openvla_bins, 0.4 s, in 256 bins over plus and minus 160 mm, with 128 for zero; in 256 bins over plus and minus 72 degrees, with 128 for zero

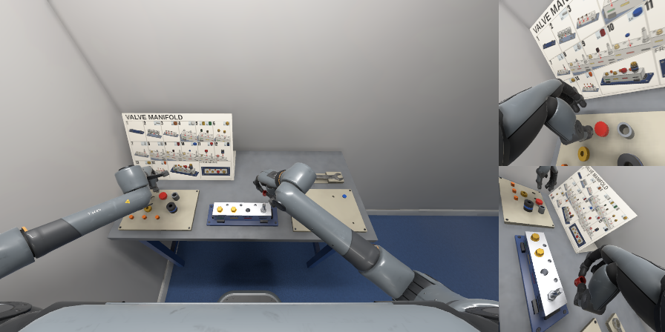R 60 101 699, 0 63 78, -61 -61 50, 4, tips 17 31 107, 25 58 109, 6 45 63, -13 42 57. L -394 79 769, 0 62 79, 50 68 -53, 38, tips 16 -19 123, 26 -74 125, 6 -74 125, -13 -41 66. Base. Head 0 52. Camera 752, 0 -62 -78

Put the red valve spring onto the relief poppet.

83 147 121 128 115 111 0 128 128 128 128 128 128 128 128 128 128 128 128 128 128 128 128 128 128 103 128 128 128 128 128 128 128 128 128 128 128 128 128 128 128 128 128
